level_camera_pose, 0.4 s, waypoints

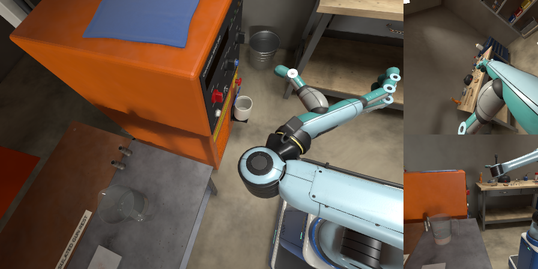R 221 330 273, 15 -5 99, 99 2 -15, 114, tips 17 -43 125, 25 154 125, 5 155 126, -15 155 121, -37 149 99. Camera 1581, -12 92 38, 99 13 0
R555583318515495599599502485114t500500500i500500500m500500500r500500500l500500500

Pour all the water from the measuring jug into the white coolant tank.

R532601301474502596596503526114i500500501l500501499
